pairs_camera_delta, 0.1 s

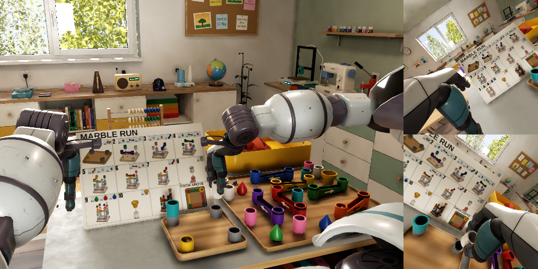R 50 155 1133, 0 96 30, -25 -29 92, 28, tips 22 33 153, 34 81 154, 9 82 154. L -330 130 931, -5 88 48, 24 48 -85, 119, tips 22 14 152, 30 -130 154, 6 -130 154. Camera 604, 1 -96 -29

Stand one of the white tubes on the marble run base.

R: position x=-4 y=+17 z=+4 grip=-15 thumb thumb_x=+1 thumb_y=+14 thumb_z=-3 index index_x=-1 index_y=-6 index_z=-2 middle middle_x=+0 middle_y=-7 middle_z=-2 | L: position x=+0 y=+0 z=+0
